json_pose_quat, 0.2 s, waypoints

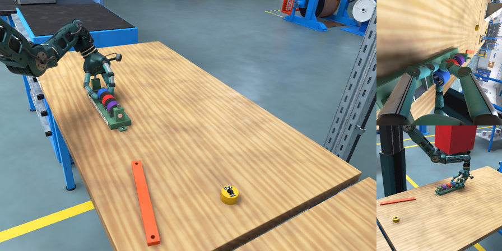R 537 38 51, -24 -76 -60, -73 -26 63, 29, tips 0 -10 153, 8 5 153, -42 24 153. Base. Camera -137 -728 551, 72 45 -54, 56 -82 6
{"arm": {"position": [0.537, 0.038, 0.051], "rotation": [0.438, 0.791, -0.420, 0.079], "gripper": 0.029, "thumb": [0.000, -0.010, 0.153], "index": [0.008, 0.005, 0.153], "middle": [-0.042, 0.024, 0.153]}, "base": [0.000, 0.000, 0.000]}

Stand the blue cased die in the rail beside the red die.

{"arm": {"position": [0.537, 0.039, 0.052], "rotation": [0.437, 0.789, -0.425, 0.079], "gripper": 0.051, "thumb": [0.000, -0.022, 0.153], "index": [0.010, 0.006, 0.152], "middle": [-0.060, 0.035, 0.153]}}
